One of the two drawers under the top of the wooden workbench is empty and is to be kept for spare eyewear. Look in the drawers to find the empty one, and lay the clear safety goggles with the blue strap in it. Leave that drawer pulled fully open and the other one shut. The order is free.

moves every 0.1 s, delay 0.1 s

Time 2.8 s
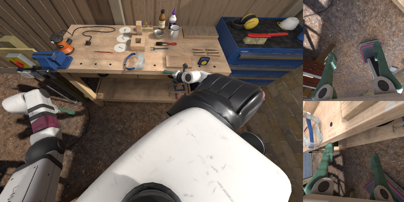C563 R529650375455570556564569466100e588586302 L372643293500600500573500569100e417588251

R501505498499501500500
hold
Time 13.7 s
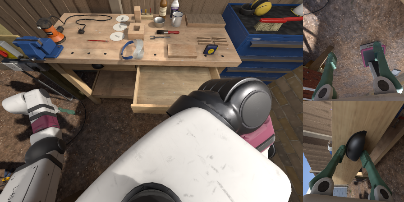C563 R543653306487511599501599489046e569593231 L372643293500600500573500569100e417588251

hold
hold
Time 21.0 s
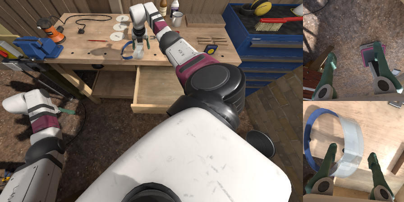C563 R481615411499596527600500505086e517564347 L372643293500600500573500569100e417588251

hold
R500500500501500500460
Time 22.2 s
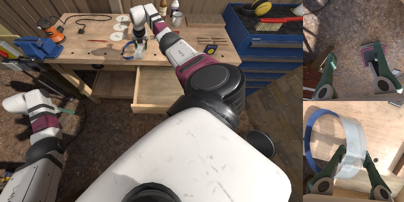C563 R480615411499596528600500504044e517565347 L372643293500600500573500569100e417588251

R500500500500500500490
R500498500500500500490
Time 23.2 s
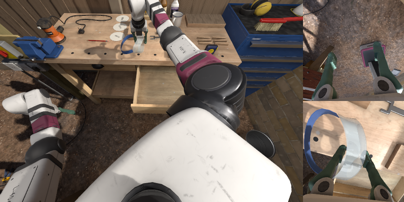C563 R481604411499596528600500505043e517560348 L372643293500600500573500569100e417588251

R502499498
R509499488500499501500
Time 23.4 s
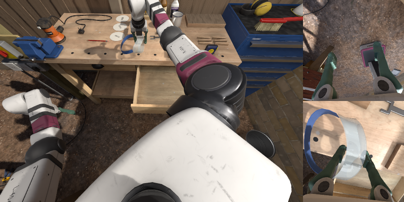C563 R481604411499596528600500505043e517560348 L372643293500600500573500569100e417588251

R518500476500497501500
R527500466500495500500
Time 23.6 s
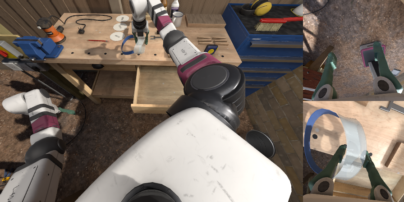C563 R483604407498596528600501506043e521563348 L372643293500600500573500569100e417588251

R532500460499494500500
R533500458498494500500
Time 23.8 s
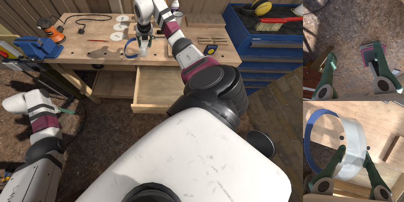C563 R489604399496596529599501510043e531570346 L372643293500600500573500569100e417588251

R532499457498494499500
R531500457499494499500
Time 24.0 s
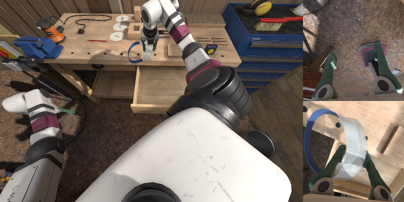C563 R496604390495596529599501515043e542573344 L372643293500600500573500569100e416588251

R531502458499494500500
R532506460498493500500
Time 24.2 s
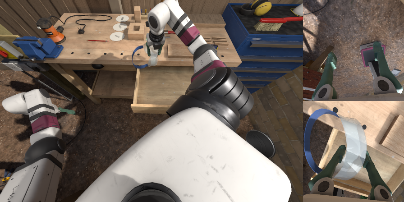C563 R503604381494596529598500520043e554573341 L372643293500600500573500569100e417588251

R531512461498493500500
R527521463498494500500
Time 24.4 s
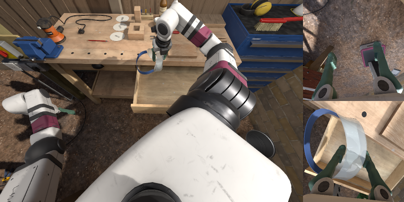C563 R510606372493596528597500525043e565569337 L372643293500600500573500569100e417588251

R522529467499495500500
R516538477499497500500
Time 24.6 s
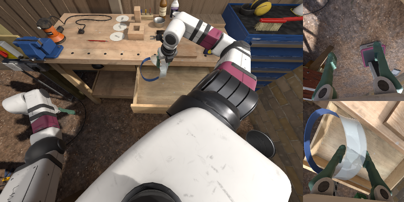C563 R516611364492596527596500529043e575564333 L372643293500600500573500569100e416588251

R511545486
R505549493
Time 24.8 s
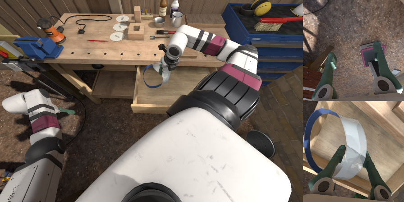C563 R519621360491596527595500531043e580565329 L372643293500600500573500569100e417588251

R502550498
R501548500
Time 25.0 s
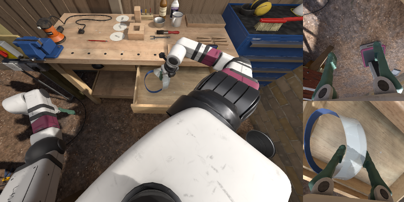C563 R520632359491596526595500531043e580574324 L372643293500600500573500569100e417588251

R500543500
R500533499
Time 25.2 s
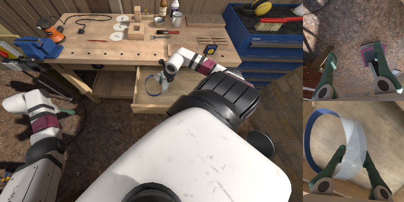C563 R520643359491596526595500530043e579584319 L372643293500600500573500569100e417588251

R501523499
R500517500
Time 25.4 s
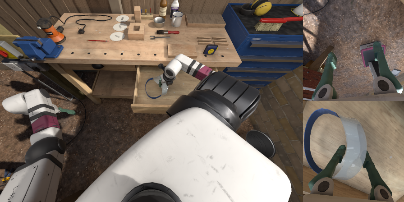C563 R520649359491596526595500530043e577590315 L372643293500600500573500569100e417588251

R500515500
R500509500
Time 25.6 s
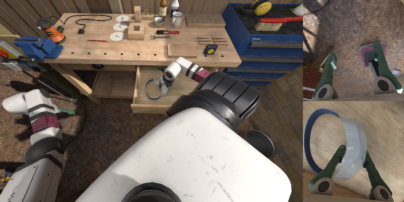C563 R520653359491596526595500530043e575592313 L372643293500600500573500569100e417588251

hold
hold
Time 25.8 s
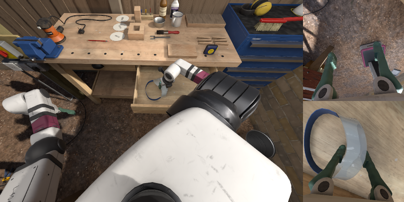C563 R520655359491596526595500530043e575594312 L372643293500600500573500569100e417588251

hold
hold
R500499500500500500529
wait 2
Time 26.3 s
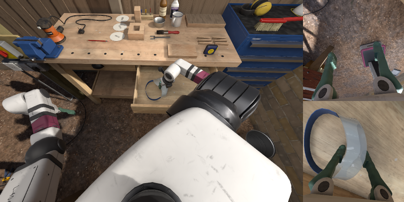C563 R520655359491596526595500530043e575594312 L372643293500600500573500569100e417588251

hold
hold
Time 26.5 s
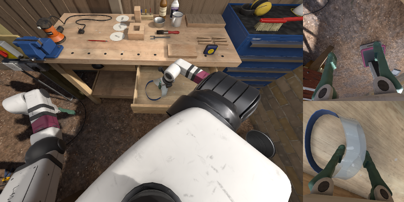C563 R520655359491596526595500530050e575594312 L372643293500600500573500569100e417588251

hold
hold
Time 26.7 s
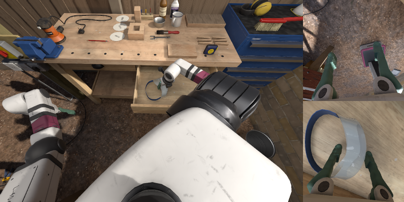C563 R520655359491596526595500530066e575594312 L372643293500600500573500569100e417588251

hold
R500492499
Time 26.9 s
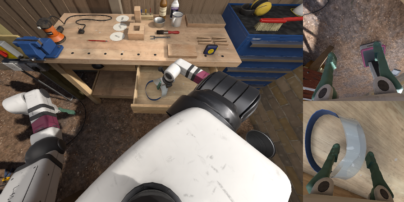C563 R520655359491596526595500530072e575594312 L372643293500600500573500569100e417588251

R500478497
R502467494499501500500
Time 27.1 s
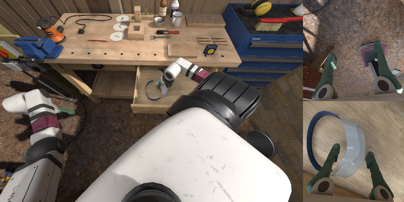C563 R520652359491596526595500530072e575593313 L372643293500600500573500569100e417588251

R505461492498503500500
R508463491496506500500
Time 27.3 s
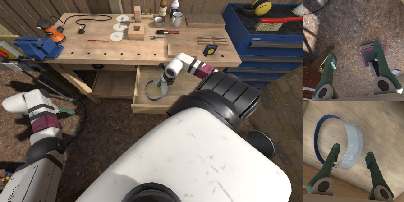C563 R521644357492596526596501529072e578588316 L372643293500600500573500569100e417588251

R510470490493510499500
R511475489490513499500
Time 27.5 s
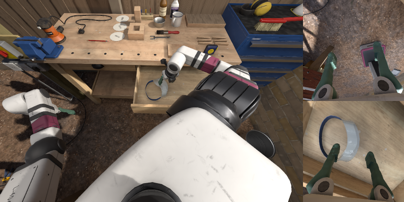C563 R523636355493597523597501524072e581579319 L372643293500600500573500569100e417588251

R511476489490514500500
R512477488490515500500
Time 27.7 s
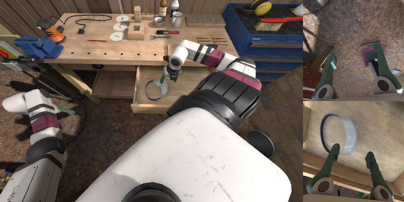C563 R525630353496599516599502513072e583573322 L372643293500600500573500569100e417588251

R512476488489515499500
R512476488490514499500
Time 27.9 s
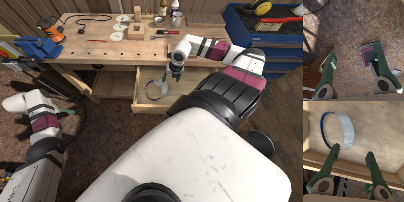C563 R528625350497600509600502501072e584565324 L372643293500600500573500569100e417588251

R512477489490513500500
R510480491491512500500
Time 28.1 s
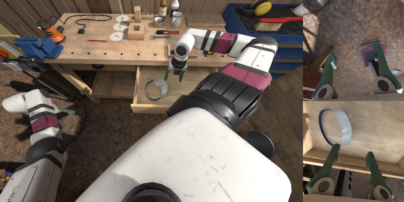C563 R531620347499600502600502491072e585556325 L372643293500600500573500569100e417588251

R508485493494509500500
R505491496496505500500
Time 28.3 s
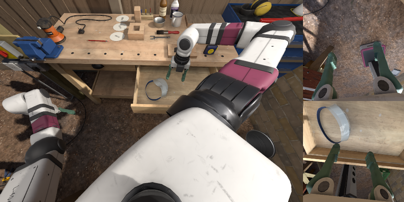C563 R533615346499600496598501482072e586546326 L372643293500600500573500569100e417588251

R501496498498502500500
hold
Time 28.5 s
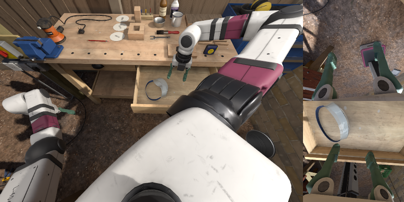C563 R533614345499600494598500479072e585538326 L372643293500600500573500569100e417588251

hold
hold
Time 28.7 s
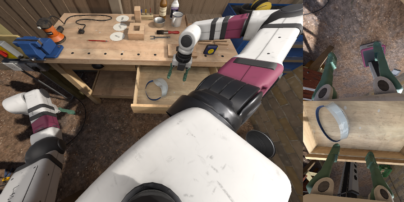C563 R533614345499600494598500479072e585538326 L372643293500600500573500569100e417588251

hold
hold
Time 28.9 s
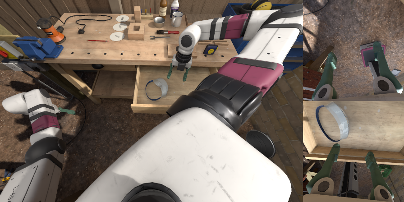C563 R533614345498600493598500479072e585538326 L372643293500600500573500569100e417588251

hold
hold
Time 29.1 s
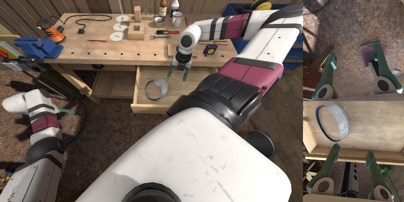C563 R533614345498600494598500479072e585538326 L372643293500600500573500569100e417588251

hold
hold
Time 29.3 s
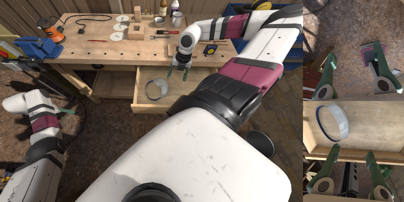C563 R533614345498600493598500479072e585538326 L372643293500600500573500569100e417588251

done
